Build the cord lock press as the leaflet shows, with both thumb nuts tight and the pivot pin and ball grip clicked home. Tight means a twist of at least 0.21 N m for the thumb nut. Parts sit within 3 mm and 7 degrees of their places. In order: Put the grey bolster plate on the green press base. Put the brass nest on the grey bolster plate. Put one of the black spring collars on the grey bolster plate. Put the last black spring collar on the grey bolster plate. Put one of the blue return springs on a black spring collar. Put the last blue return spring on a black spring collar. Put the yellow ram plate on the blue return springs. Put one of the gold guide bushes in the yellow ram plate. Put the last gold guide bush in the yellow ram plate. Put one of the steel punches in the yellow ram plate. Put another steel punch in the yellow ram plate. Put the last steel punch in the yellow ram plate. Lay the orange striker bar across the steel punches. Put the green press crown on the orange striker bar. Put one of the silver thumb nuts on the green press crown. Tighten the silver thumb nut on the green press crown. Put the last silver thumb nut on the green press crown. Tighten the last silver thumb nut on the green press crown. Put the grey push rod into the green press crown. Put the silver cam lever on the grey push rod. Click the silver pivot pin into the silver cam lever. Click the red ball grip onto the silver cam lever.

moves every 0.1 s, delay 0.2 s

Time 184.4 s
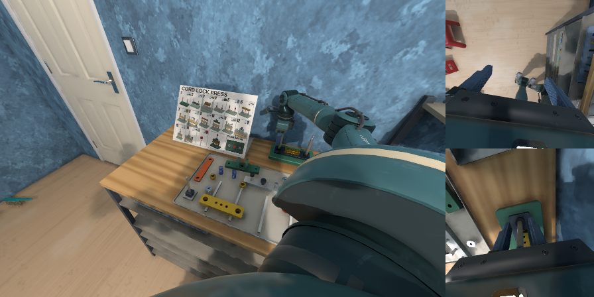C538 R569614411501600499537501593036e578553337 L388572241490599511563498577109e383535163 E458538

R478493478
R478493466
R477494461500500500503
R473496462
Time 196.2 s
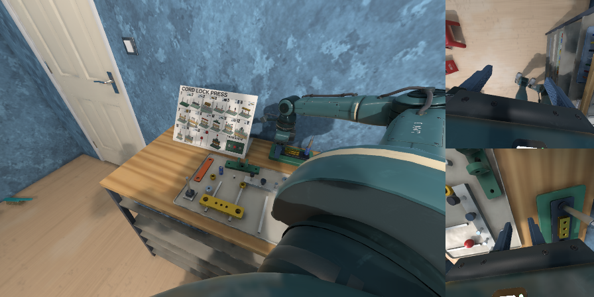C538 R559611383501600499538500593033e596536323 L388573241490599511563498577109e383535163 E458538

R454502493
R454502493e480521515
R454501493
R453501493
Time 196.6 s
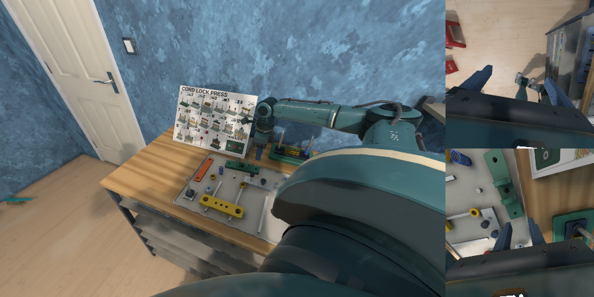C538 R539611381501600499537500593033e590546329 L388573241490599511563498577109e383535163 E458538

R453502492
R453502492
R455503492
R459505493
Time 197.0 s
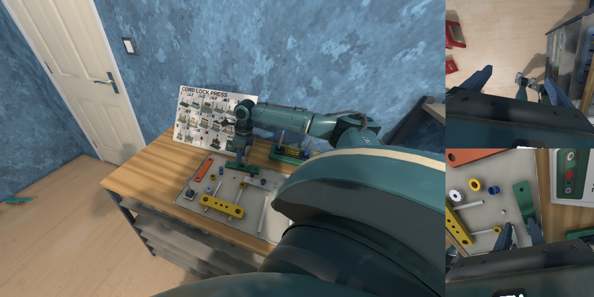C538 R519612377501600499537500593033e579555336 L388573241490599511563498577109e383535163 E458538

R472513495
R487523498
R497525499
R500522499
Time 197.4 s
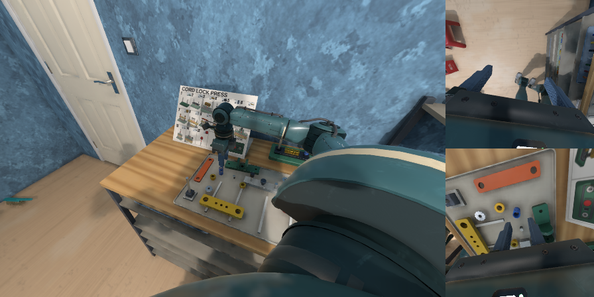C538 R503615375501600499537500593033e567562340 L388573241490599511563498577109e383535163 E458538

R500516500
R500511500
hold
R500501500
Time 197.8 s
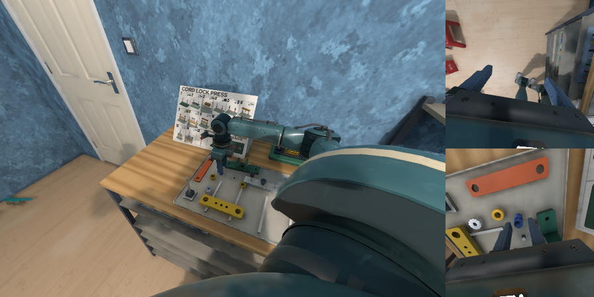C538 R502624374501600499537500593033e565566339 L388573241490599511563498577109e383535163 E458538

hold
hold
R500500500500500500466
hold
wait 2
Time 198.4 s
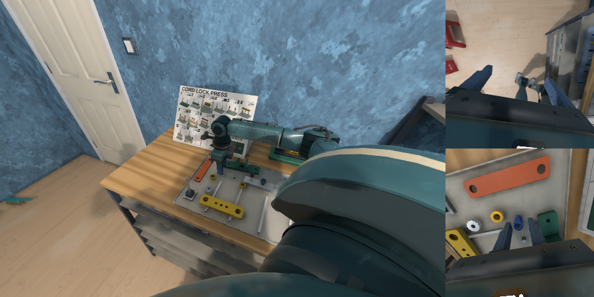C538 R502625374501600499537500593033e565566339 L388573241490599511563498577109e383535163 E458538

hold
hold
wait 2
R500496500
R500491500
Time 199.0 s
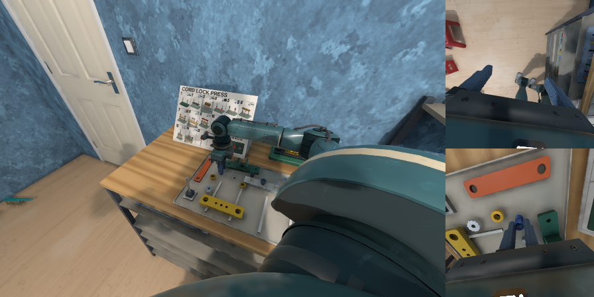C538 R502625374501600499537500593017e565566339 L388573241490599511563498577109e383535163 E458538

R499485501
R499481501
R499476500
R500471499
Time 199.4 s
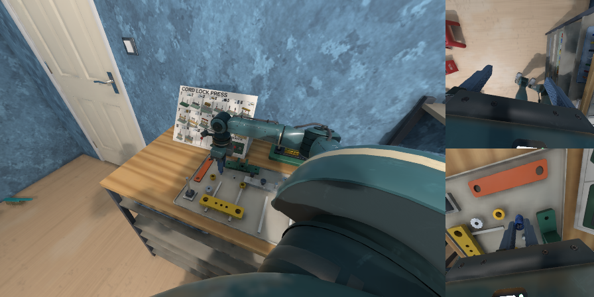C538 R502621375501600499537500593017e565565339 L388573241490599511563498577109e383535163 E458538

R501466500e502486504
R505465502
R516470505
R527477508
